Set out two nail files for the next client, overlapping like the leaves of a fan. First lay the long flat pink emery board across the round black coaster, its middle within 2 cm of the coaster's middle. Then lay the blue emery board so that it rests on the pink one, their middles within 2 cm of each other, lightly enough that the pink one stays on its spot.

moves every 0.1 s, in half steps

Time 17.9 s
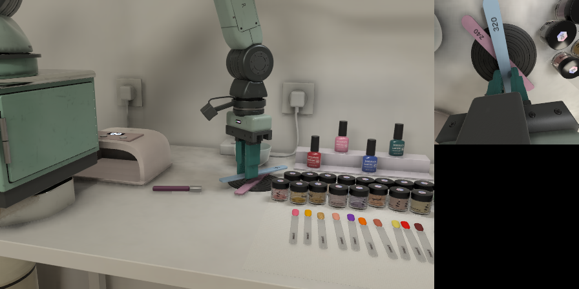C515 R517569446500600500554500416018e486436432

R497518498
R498516499500502500500
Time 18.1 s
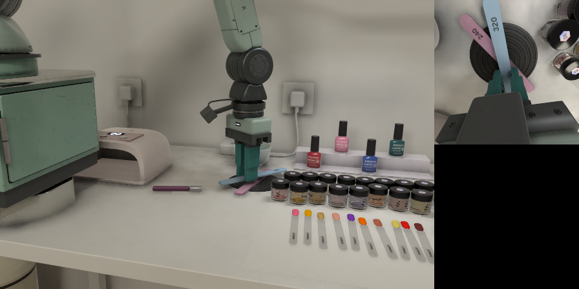C515 R517571445500600500554500416018e487437432

R500508500500502500515
R500502500500500500514
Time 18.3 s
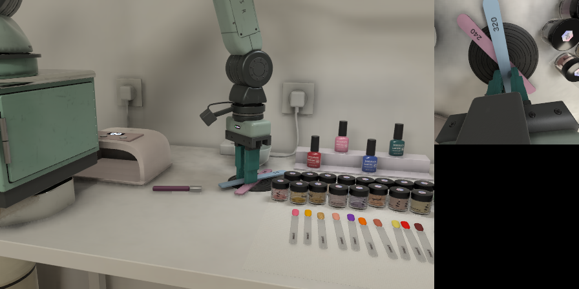C515 R517572445500600500553500415018e487438432

hold
hold
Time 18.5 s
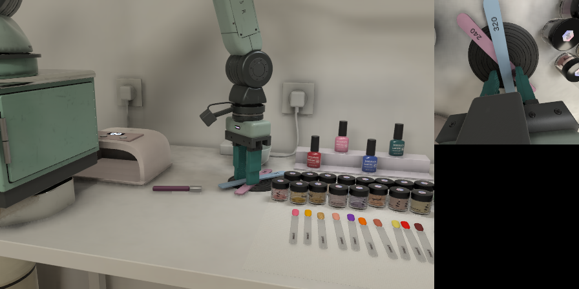C515 R517572445500600500553500415032e487438432

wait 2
R500486500500500500528
R500468500
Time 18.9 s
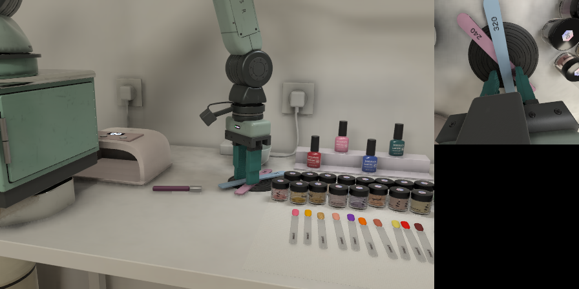C515 R517571445500600500553500415032e487437432

R496448499
R488434496
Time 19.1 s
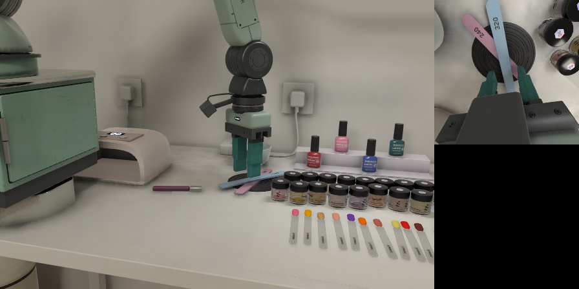C515 R516566445500600500553500415046e485433431

R478430493
R469436491
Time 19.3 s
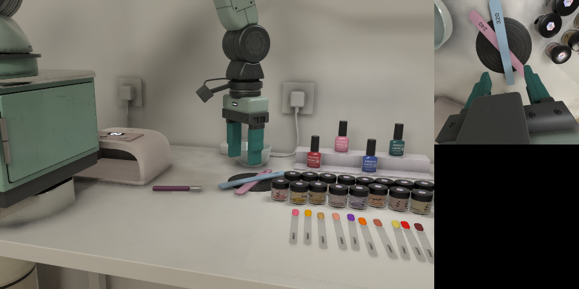C515 R514558444500600500553500415060e481426430

R471452492
R481468492
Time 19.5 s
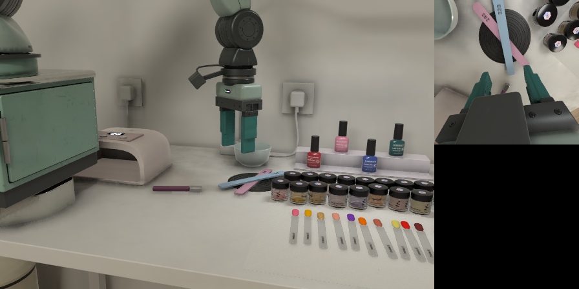C515 R511553444500600500553500415060e477421429

R489484494
hold
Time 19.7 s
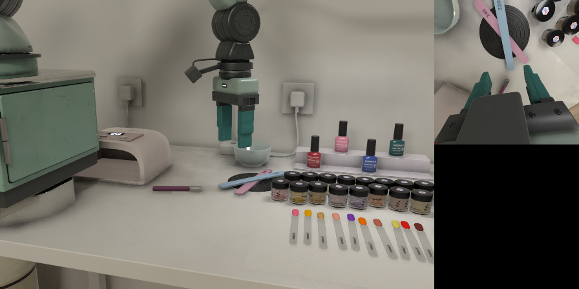C515 R510551443500600500553500415060e476419428

hold
hold
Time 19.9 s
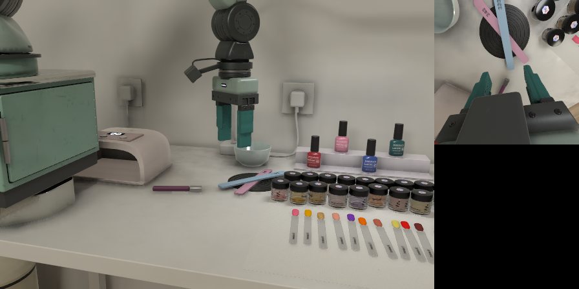C515 R510551443500600500553500415060e476419428

hold
hold
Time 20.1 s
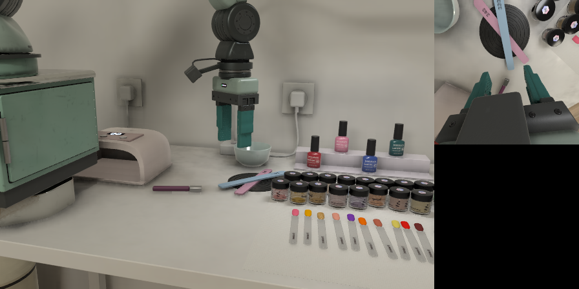C515 R510551443500600500553500415060e476419428

hold
hold
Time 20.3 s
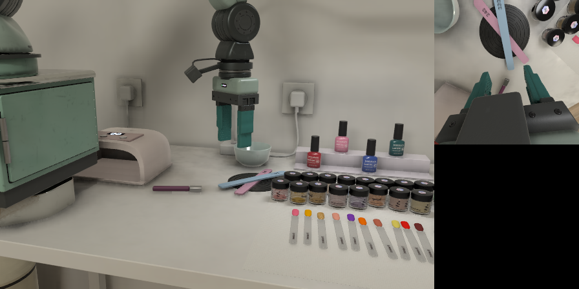C515 R510551443500600500553500415060e476419428

hold
hold
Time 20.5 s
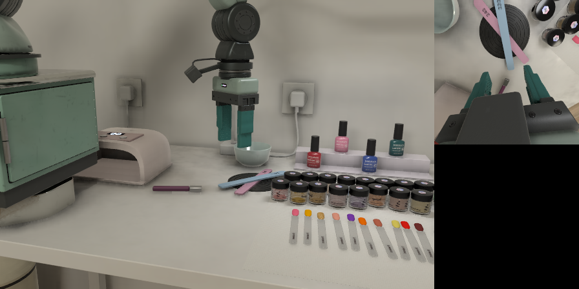C515 R510551443500600500553500415060e476419428

done
